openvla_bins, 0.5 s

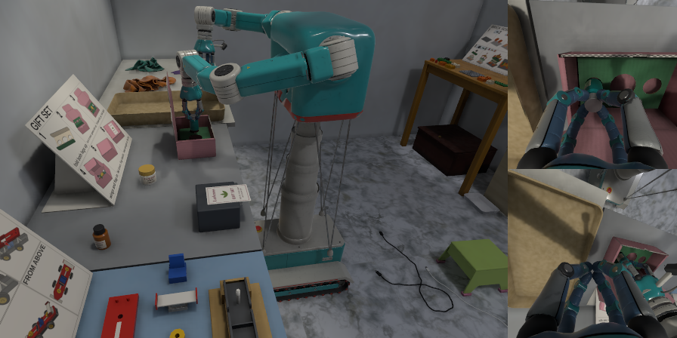R -208 -404 1353, -7 93 36, -27 33 -91, 5, tips 0 -9 123, 9 0 123, 0 9 123, -9 0 124. L -237 -208 1270, -1 83 56, 85 30 -43, 19, tips 0 17 123, 15 0 123, 0 -15 123, -17 0 122. Base. Camera 1365, 3 -84 -54

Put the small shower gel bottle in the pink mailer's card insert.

128 128 128 128 128 128 10 128 128 128 128 128 128 128 128 128 128 128 128 127 135 133 128 128 128 7 128 128 128 128 128 128 128 128 128 128 128 128 128 128 128
